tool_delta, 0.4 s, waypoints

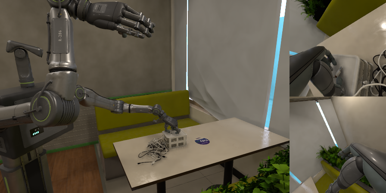R -27 -69 675, 62 52 58, 73 -11 -68, 114, tips 18 -13 147, 25 124 148, 5 125 149, -15 125 145, -33 123 122. L 202 681 1407, 15 95 28, -89 0 46, 26, tips 20 -26 128, 19 -87 129, 8 -51 88, -12 -48 78, -25 -47 70. Camera 783, -1 24 97, 100 5 0

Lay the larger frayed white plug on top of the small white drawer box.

R500500500500500500500 L503505499500500500502t500501500i499497500m500500500r500499499l500500500
